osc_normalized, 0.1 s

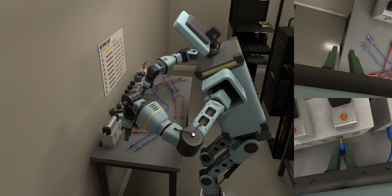R 596 -258 48, 42 1 -91, 1 -100 0, 13. L 486 446 187, 17 0 -99, 2 -100 0, 28. Base. Camera 148 1340 916, 22 -85 -48, -97 -23 -4

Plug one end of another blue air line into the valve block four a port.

[0.039, -0.002, -0.002, 0.000, -0.012, -0.014, 0.99, 0.000, 0.000, 0.000, 0.000, 0.000, 0.000, 0.49, 0.000, 0.000, 0.000]
